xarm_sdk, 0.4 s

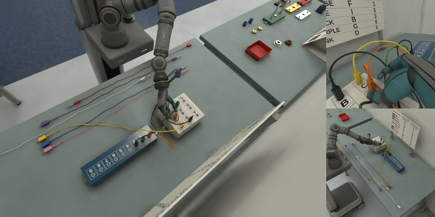R 607 -40 100, 75 23 -62, 32 -95 4, 17, tips 13 19 104, 12 61 105, 5 36 62. Base. Camera 804 -329 747, -33 36 -87, 62 78 10
arm.set_servo_cartesian([607.1, -40.0, 99.8, 176.6, -51.9, 21.3])
arm.set_gripper_position(180)
arm.move_thumb(12.8, 18.7, 104.4)
arm.move_index(12.5, 60.7, 105.2)
arm.move_middle(5.1, 36.2, 62.1)
base.move(0.0, 0.0, 0.0)

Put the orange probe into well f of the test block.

arm.set_servo_cartesian([597.6, -42.8, 112.9, 176.6, -51.9, 21.4])
arm.set_gripper_position(150)
arm.move_thumb(12.7, 20.1, 104.4)
arm.move_index(12.5, 58.0, 105.2)
arm.move_middle(5.1, 35.9, 62.4)
base.move(0.0, -0.2, 0.0)
